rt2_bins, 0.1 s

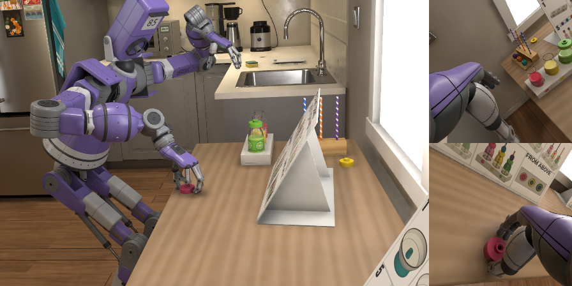R 461 -358 15, 0 0 -100, 97 -26 0, 54, tips 15 13 124, 23 82 126, 6 81 125, -10 41 66. L 434 210 296, 0 0 -100, -100 0 0, 96, tips 15 12 123, 21 -106 124, 4 -106 125, -13 -107 122. Base. Camera 953 -1632 548, -29 92 -28, 96 28 -6

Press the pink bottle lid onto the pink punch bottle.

0 128 128 128 128 128 128 134 128 129 128 128 127 128 128 127 128 128 128 128 128 128 128 128 128 128 0 128 128 128 128 128 128 128 128 128 128 128 128 128 128 128
